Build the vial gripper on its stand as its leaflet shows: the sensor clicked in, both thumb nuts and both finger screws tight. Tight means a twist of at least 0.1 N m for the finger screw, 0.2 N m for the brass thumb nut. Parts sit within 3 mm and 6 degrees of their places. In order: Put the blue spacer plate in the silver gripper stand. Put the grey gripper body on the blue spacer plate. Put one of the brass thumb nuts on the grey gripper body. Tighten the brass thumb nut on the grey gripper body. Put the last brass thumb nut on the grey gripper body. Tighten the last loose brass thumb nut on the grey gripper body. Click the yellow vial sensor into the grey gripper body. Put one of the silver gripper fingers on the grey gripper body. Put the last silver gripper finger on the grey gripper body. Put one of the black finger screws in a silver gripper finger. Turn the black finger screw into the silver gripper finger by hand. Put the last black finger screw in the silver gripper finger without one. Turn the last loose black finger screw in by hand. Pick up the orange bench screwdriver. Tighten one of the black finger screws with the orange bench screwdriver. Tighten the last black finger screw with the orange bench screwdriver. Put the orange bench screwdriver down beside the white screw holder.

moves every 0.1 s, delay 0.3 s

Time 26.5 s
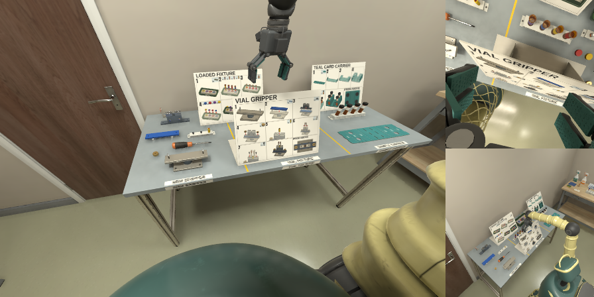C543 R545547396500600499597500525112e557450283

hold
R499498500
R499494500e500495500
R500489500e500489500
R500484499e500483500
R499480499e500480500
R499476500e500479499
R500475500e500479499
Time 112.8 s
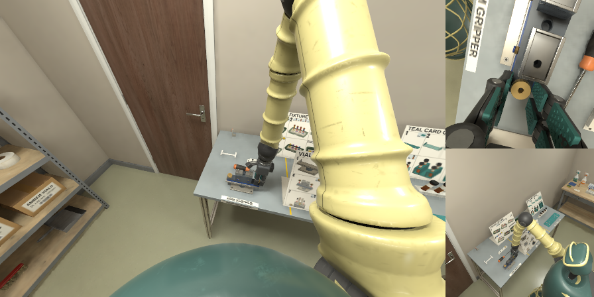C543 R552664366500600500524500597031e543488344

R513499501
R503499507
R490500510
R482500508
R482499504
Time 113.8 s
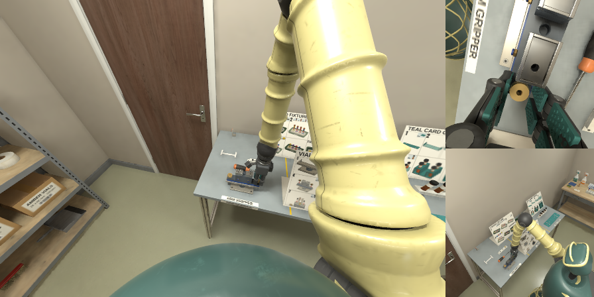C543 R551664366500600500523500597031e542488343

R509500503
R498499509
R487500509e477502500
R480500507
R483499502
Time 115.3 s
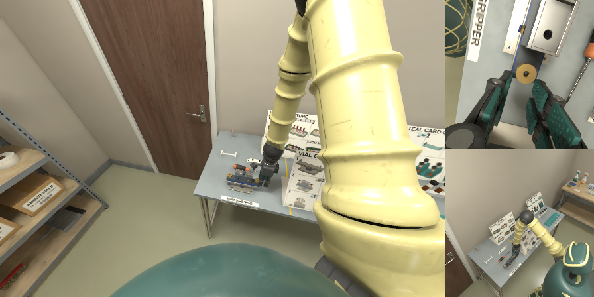C543 R556664365500600500524500597031e548488344

R496500493
R509500490
R517499491
R517499496
R512499502
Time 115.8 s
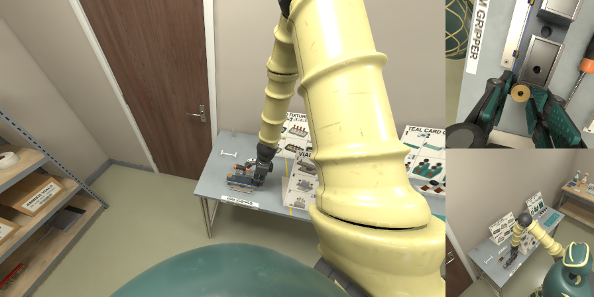C543 R551664365500600500523500597031e542488343

R500499508
R488500510
R482500507
R482500504
R490500497
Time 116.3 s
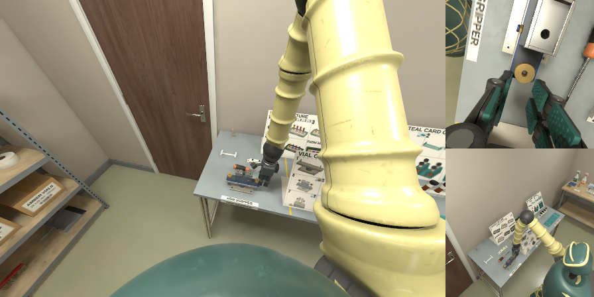C543 R556664365500600500524500597032e548488344

R501500491
R513500490
R519500493
R516499498e509500501
R507499504
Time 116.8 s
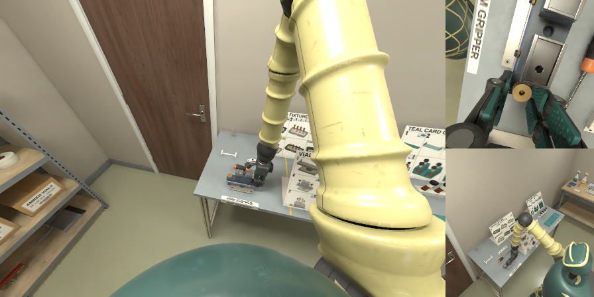C543 R551664365500600500524500597032e544488343

R494499510
R485500509
R486500505
R491500500
R496500499
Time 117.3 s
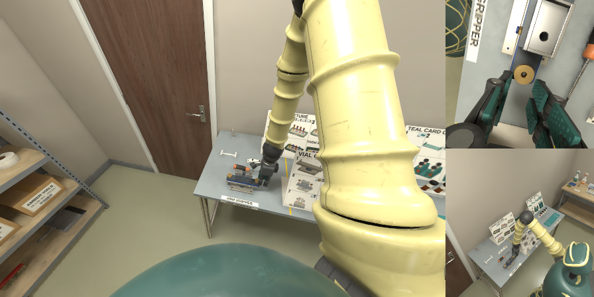C543 R556664366500600500524500597032e547488344

R498500499
hold
hold
R501500495
R503500492
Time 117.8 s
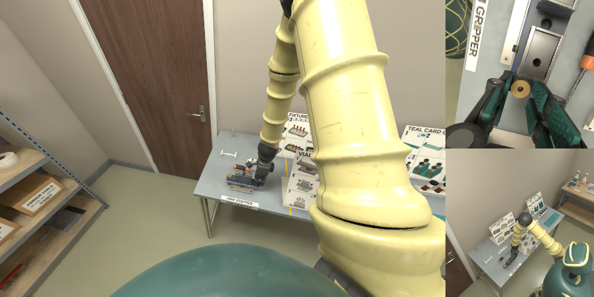C543 R552664366500600500524500597031e542489344

R510500493
R516500495
R513499500
R505499506
R493500510
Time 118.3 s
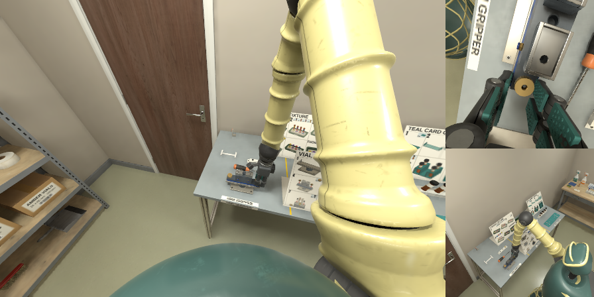C543 R554664364500600501524499597032e546488343

R485500508
R486500505
R492500500501499500500
R500500499501491500500
R507501499500481500500
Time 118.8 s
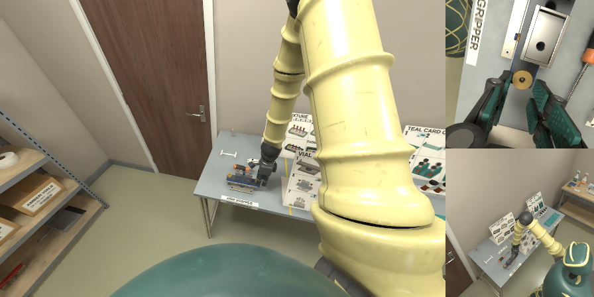C543 R554664366500600499523501597032e545489345

R506500501500474500500
R502500503500471500500
R499500504500476500500
R499500502500483500500
R499499501500491500500
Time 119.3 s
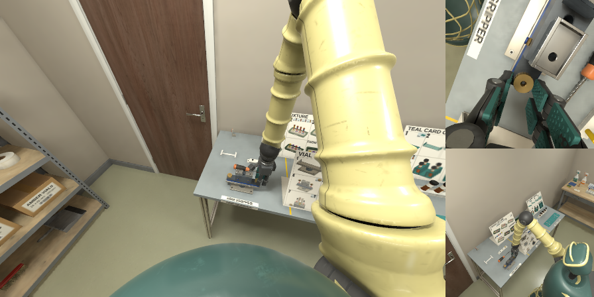C543 R554665366500600500504500600031e547489344

R500499500500498500469
hold
hold
hold
R499500499500503500500
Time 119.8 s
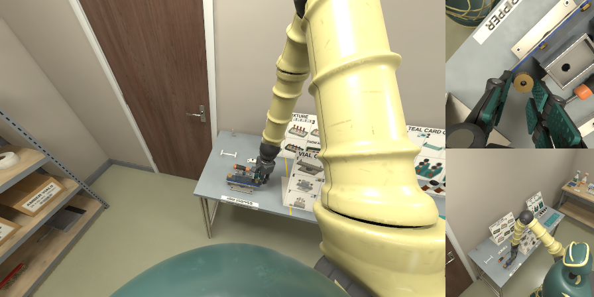C543 R554664367500600500472500596030e549489345

R500500498500516500500e493500500
R500500495500532500500
R499500494500539500500
R499500494500540500500
R498500495500540500500
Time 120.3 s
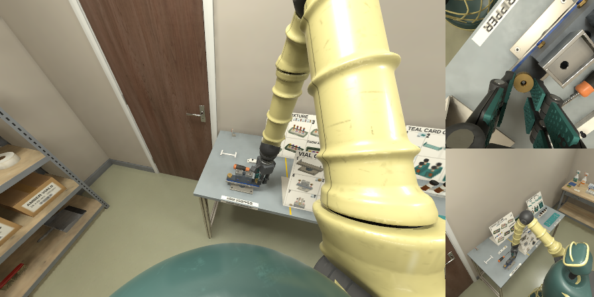C543 R554664367500600500482500598026e548489345

R497500496500538500500e486500498
R498500498500523500500e488500499
R499500500500508500500
hold
hold
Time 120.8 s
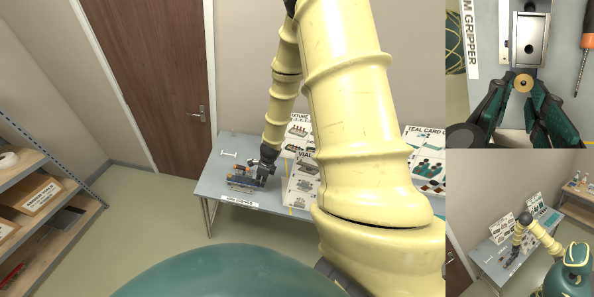C543 R553664364500600500552500585026e543489344

R500500500500500500500
hold
hold
hold
R500500500500500500515
R500500500500500500506
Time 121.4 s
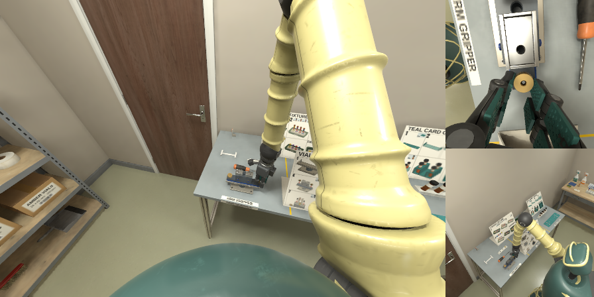C543 R553665364500600500559500581026e542489344

hold
hold
hold
hold
R500500501500493500500
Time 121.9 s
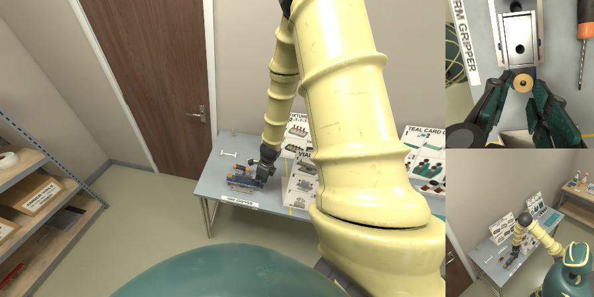C543 R553665364500600500559500581032e542489344

R501500503500477500500
R501499505500462500500
R501499506500453500500
R500500507500450499500
R499500507500449499500
R498500506500454500500
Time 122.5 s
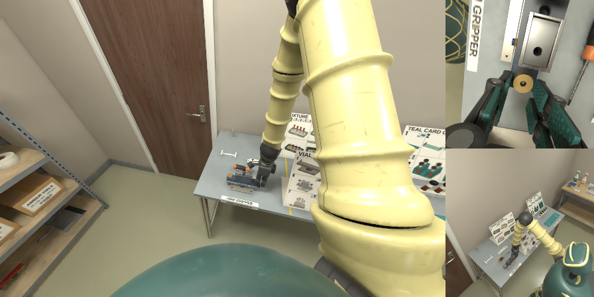C543 R554665365499600500523500597032e545489344

R498499504500465500500e507500501
R499499503501477500500e502500500
R499500501501489500500
R499500500500497500468
hold
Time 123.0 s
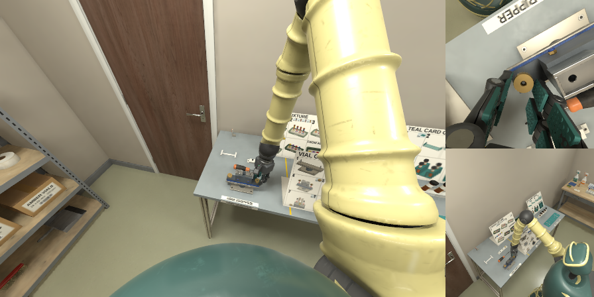C543 R553665368500600500445500584032e549489345

hold
hold
R500500499500508500500
R501500496500526500500
R502500494500540500500
